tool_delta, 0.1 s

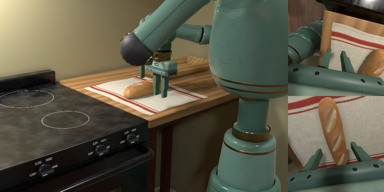R 34 405 1467, 0 100 0, -67 0 74, 83. L 67 410 1281, 0 100 0, -67 0 74, 28. Base. Camera 472, 1 31 95, 100 -2 0

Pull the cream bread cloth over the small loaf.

R492492495501499500493 L500500500
